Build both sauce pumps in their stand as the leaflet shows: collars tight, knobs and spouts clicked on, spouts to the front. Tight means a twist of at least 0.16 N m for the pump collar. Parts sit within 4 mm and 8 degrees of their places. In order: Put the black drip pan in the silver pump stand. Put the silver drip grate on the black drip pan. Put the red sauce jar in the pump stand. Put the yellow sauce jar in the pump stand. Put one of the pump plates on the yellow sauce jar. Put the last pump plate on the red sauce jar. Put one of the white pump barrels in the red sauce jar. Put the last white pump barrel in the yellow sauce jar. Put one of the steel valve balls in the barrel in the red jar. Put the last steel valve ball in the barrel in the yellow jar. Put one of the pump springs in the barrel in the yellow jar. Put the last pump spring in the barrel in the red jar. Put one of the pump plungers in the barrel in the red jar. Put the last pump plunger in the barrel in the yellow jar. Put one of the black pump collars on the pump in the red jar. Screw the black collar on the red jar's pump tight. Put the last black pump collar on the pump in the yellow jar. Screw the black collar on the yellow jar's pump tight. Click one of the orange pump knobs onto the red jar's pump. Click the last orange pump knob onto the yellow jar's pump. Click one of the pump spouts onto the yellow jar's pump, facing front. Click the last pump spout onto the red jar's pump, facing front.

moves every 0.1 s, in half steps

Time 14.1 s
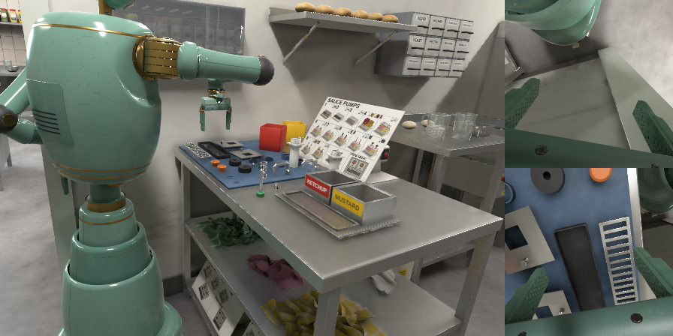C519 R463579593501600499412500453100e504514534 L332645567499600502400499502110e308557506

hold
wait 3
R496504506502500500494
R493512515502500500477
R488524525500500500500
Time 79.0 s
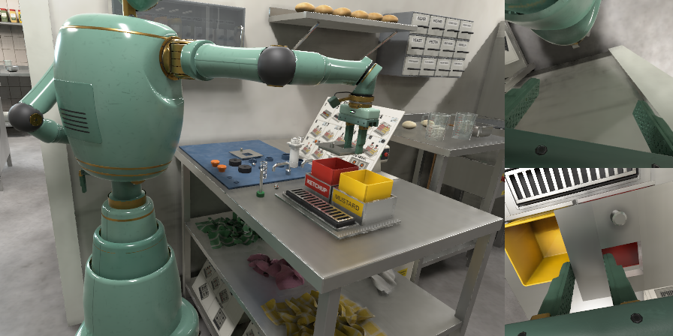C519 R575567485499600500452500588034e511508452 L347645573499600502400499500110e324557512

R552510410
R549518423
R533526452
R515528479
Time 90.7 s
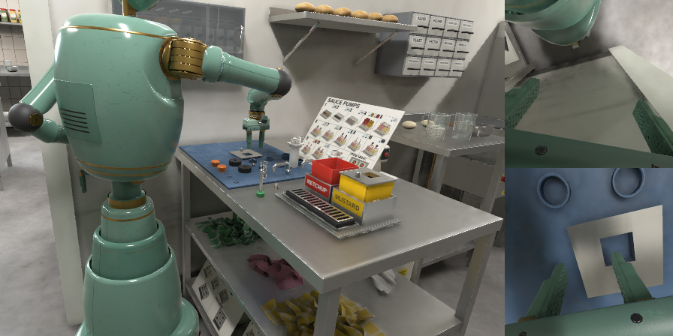C519 R505601609500600500417500445051e519524541 L347645573499600502400499500110e324557512

R500538498
R498528500
R500516500
R500508500
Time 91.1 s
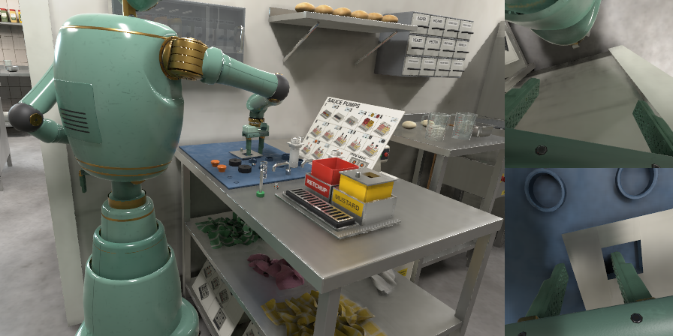C519 R505607608500600500417500445051e518528541 L347645573499600502400499500110e324557512

hold
hold
R500498500500500500460
R500498500500500500460
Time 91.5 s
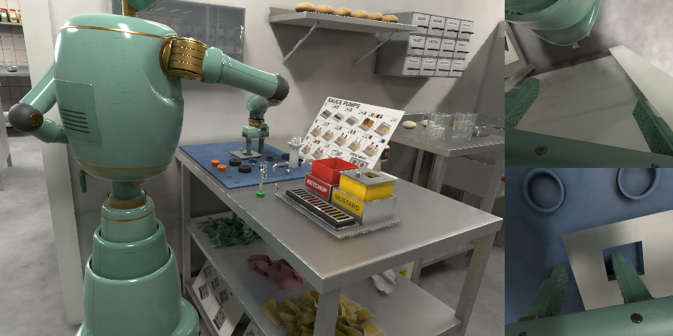C519 R505608608500600500417500445051e518528541 L347645573499600502400499500110e324557512

R500498500500500500460
R500498500500500500490
R500498498500500500490
R500498498500500500490
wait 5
R498498500
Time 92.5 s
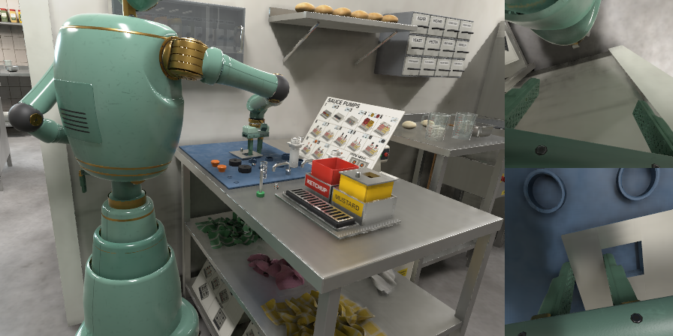C519 R505608608500600500417500445034e518528541 L347645573499600502400499500110e324557512

hold
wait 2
R500484500
R500464498
R505434492
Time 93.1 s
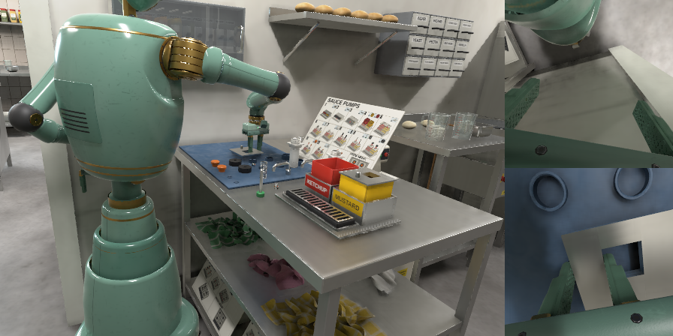C519 R505603608501600500417501445034e519526541 L347645574499600502400499500110e324557512

R513412481498498500500
R524418464498488500500e527450462
R533436448498474500500e530460444
R543450429500466502500e533472422
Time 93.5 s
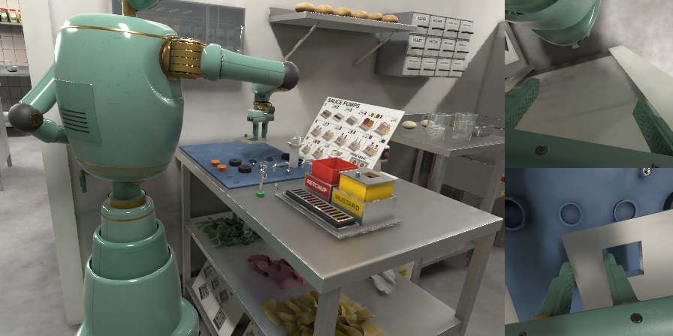C519 R510589602501600500422501437034e524517532 L347645574499600502400499500110e324557512

R550454414500464502500e530478410
R552454406498462500500e525476400
R552456404498462500500
R552462406498462500500
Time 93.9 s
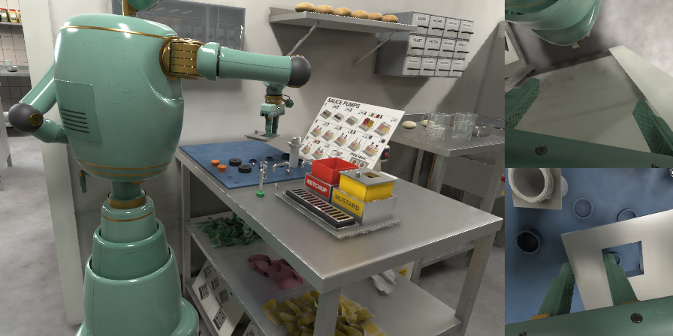C519 R522579581501600501445501417034e530512512 L347645573499600502400499500110e324557512

R554466404498462500500
R554468404498460500500
R556470404498460502500
R558474406498462502500
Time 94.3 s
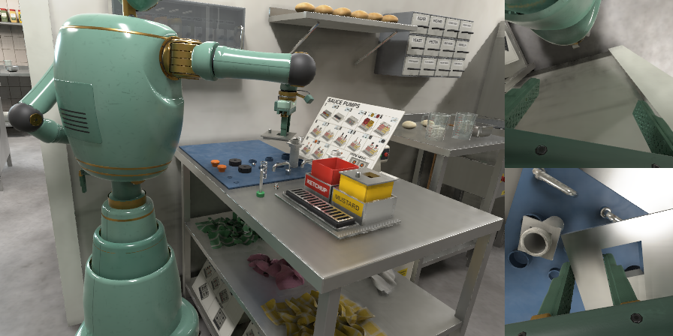C519 R533573561500600500470501405034e529510491 L347645573499600502400499500110e324557512

R558478406500462500500
R556480404500462500500
R554480404498462500500
R556482406498462500500
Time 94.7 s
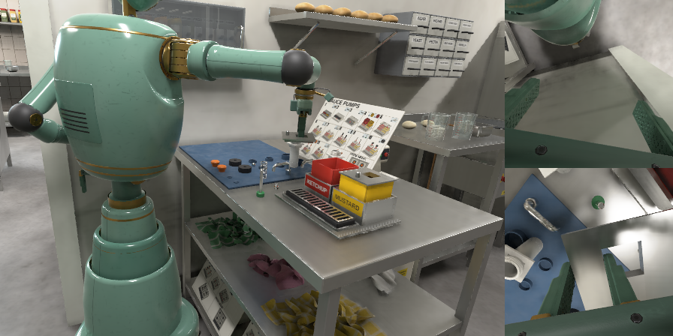C519 R543569544500600501494501400034e525509474 L347645573499600502400499500110e324557512

R556486406500462500500
R554490408500462500500
R552494408498462500500
R552496408498462500500
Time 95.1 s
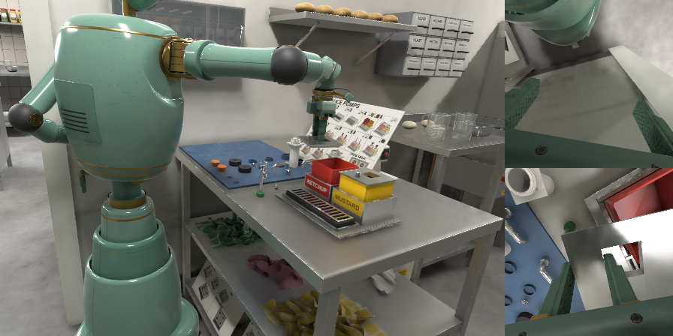C519 R556567523500600501526501403034e518507462 L347645573499600502400499500110e324557512

R552500410500462498500e475502462
R545510421500466498500e480504471
R536518435498474500500e487506481
R524526462498486500500
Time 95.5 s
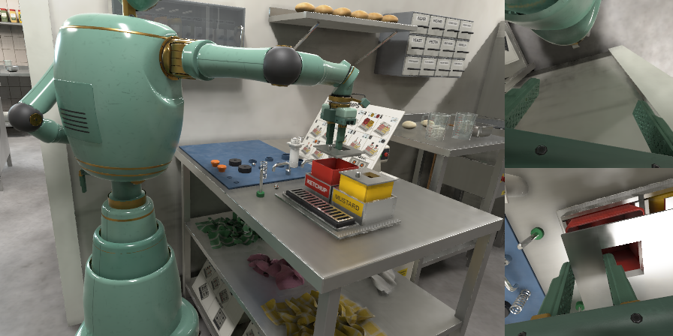C519 R564570508500600501545501411034e514507456 L347645573499600502400499500110e324557512

R511530485
R502520498
hold
R498498500
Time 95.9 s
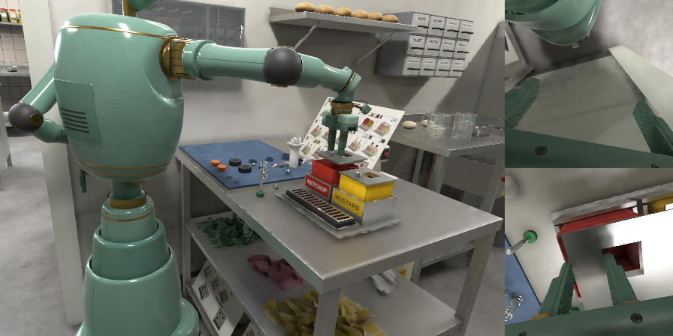C519 R566574506500600501547501411034e514508456 L347645573499600502400499500110e324557512

hold
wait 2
R496500504498498500500
R494504506496498500500
R491510511492500501500
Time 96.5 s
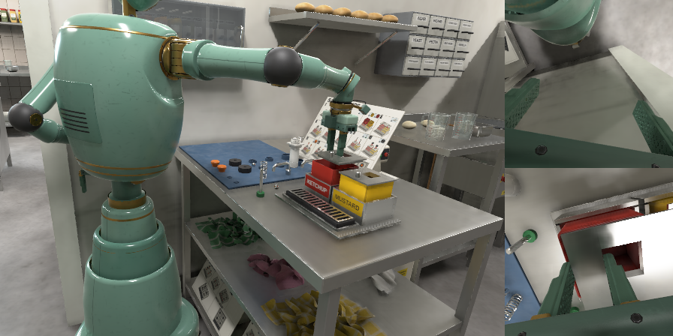C519 R566574507500600500547500412034e515508457 L347645573499600502400499500110e324557512

R489514515490500503500
R489512513490500503500
R493510509
R496510504
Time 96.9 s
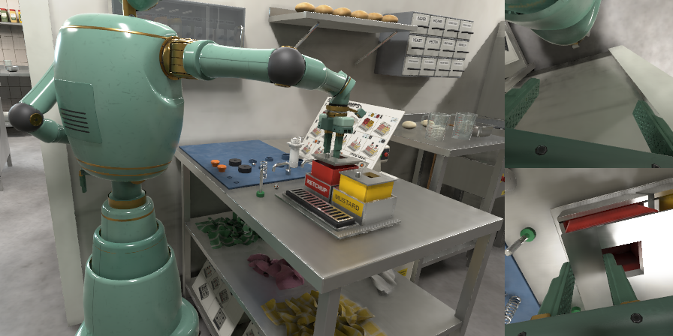C519 R564577509498600494547496412034e517508460 L347645573498600502400498500110e324557512

R498510502
R500506506
R501502508
R500502506506500498500
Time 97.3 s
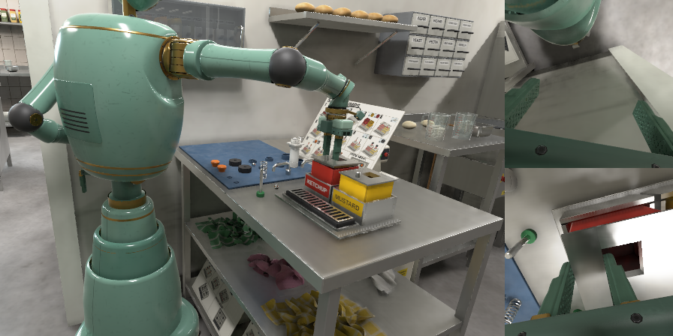C519 R564580510498600494547496412034e518508461 L347645573499600502400499500110e324557512

R500502502512500495500
R500504498510500495500
R498506498
hold
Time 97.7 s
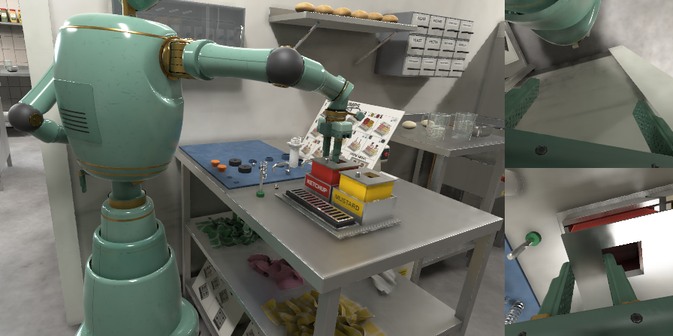C519 R564581511501600501547500412035e516508458 L347645573499600502400499500110e324557512

hold
hold
R500500498500500500514
R500500498500500500509
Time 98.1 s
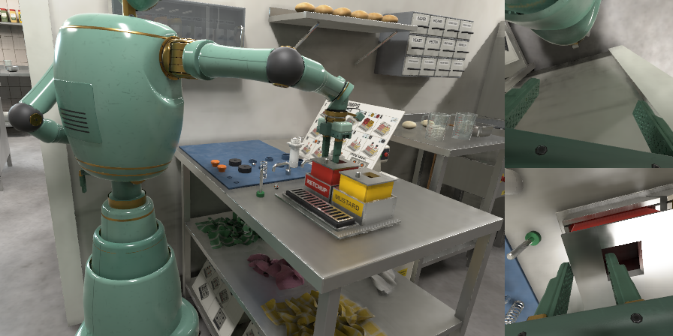C519 R563581511500600500547500412049e516508458 L347645573499600502400499500110e324557512

R500500500
hold
hold
hold
R498486500
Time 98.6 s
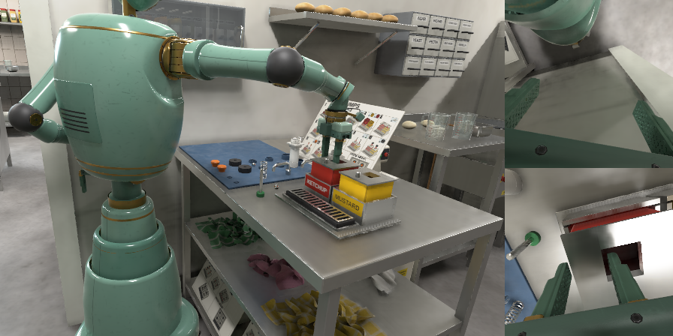C519 R564581511500600500547500412043e516508458 L347645573499600502400499500110e324557512

R498470502
R497446510
R496430522500502500503
R489448543500512500500
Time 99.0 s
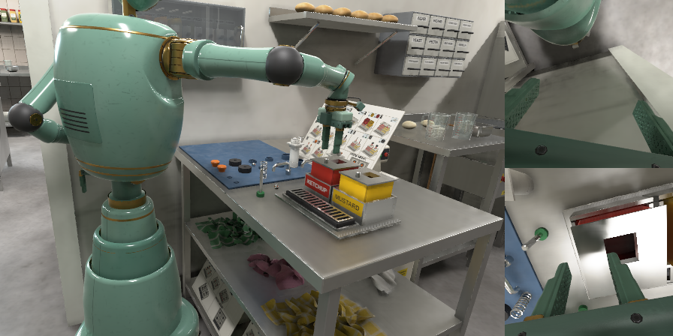C519 R563571513501600500547500412047e516507458 L347645573499600502400499500110e324557512

R482480565500524500500
R476504586500530500500
R473510598500532500504
R469512602500532500500
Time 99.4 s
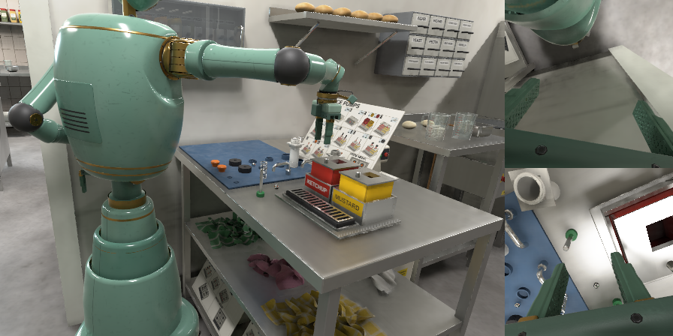C519 R558570529501600500528500404050e521508467 L347645573498600502400498500110e324557512

R469512602500532500500
R471510604502530500500
R473510604502530500505
R471512602502532500500e524500587
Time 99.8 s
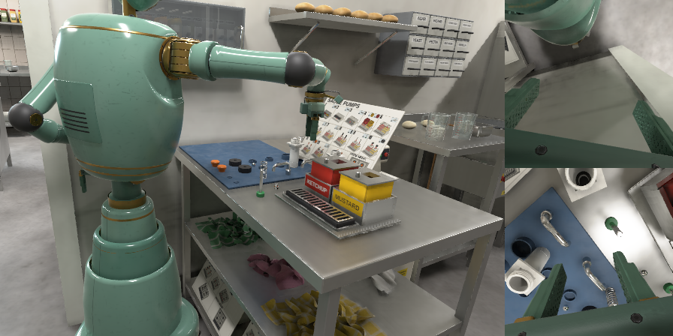C519 R552572551501600500506500400055e528510483 L347645573499600502400499500110e324557512

R469512600500532500500
R470510594500530500500
R472510586502526500500
R478506564502520500500
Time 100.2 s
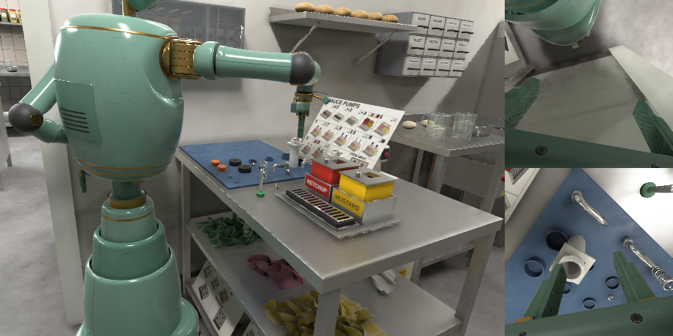C519 R546575571500600500484500401055e530510500 L347645574499600502400499500110e324557512

R487502539502512500505
R495500516
R498500504500502498497
hold
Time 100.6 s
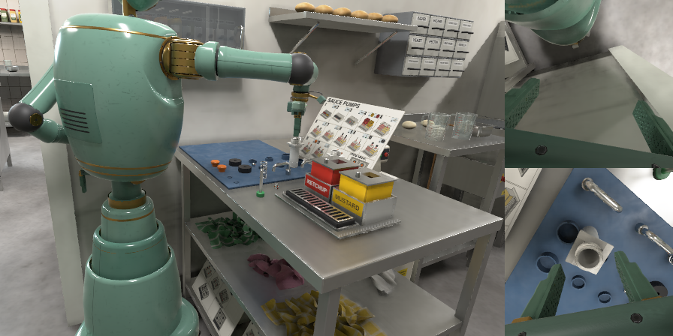C519 R545575576501600500478501402058e530510505 L347645573499600502400499500110e324557512

hold
R500498500
hold
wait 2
R500508500
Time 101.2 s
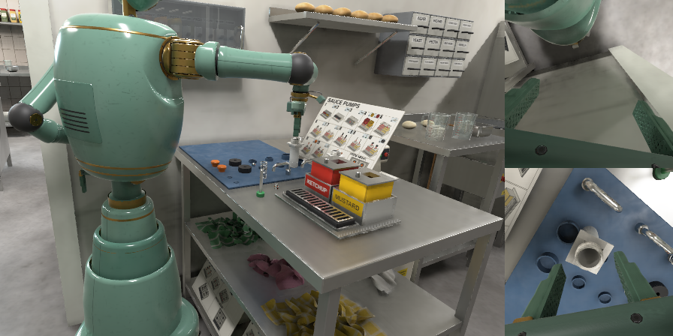C519 R544575576501600500478501402057e530510505 L347645573499600502400499500110e324557512

R498516500500500502500
R498528500
R500534502
R500530500
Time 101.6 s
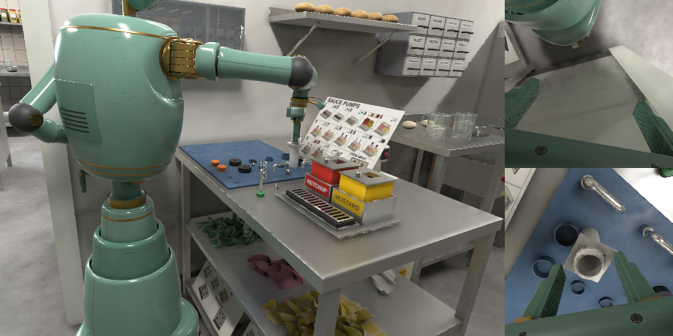C519 R544581576500600500478500402057e530512506 L347645573499600502400499500110e324557512

R500520498
R500508498
hold
R500500500
R500500500500500500460
